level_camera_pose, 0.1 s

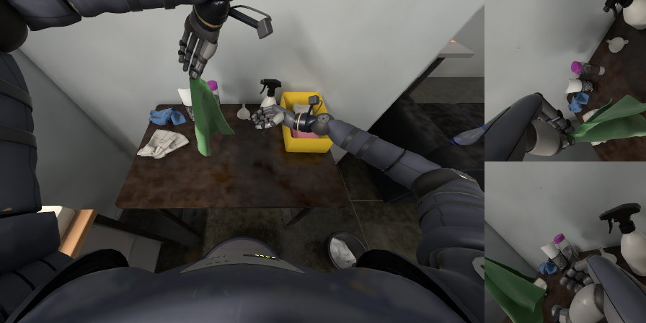R 56 427 449, -93 31 -20, -21 0 98, 34, tips 15 23 124, 21 72 125, 4 71 125, -13 72 122, -28 73 110. L -123 237 433, -51 84 -21, 9 -19 -98, 0, tips 14 -38 126, 21 -53 126, 4 -51 127, -13 -47 122, -28 -49 109. Base. Head 0 57. Camera 1300, 0 84 54, 100 0 0
R514607362407531480479500598034t500500500i500500500m500500500r500500500l500500500 L469559358449584479509481402000t500500500i500500500m500500500r500500500l500500500 B500500500 E500500

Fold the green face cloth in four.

R513606362407532480479500598034 L469559358452584473522482404000t503479493i499512496m501508496
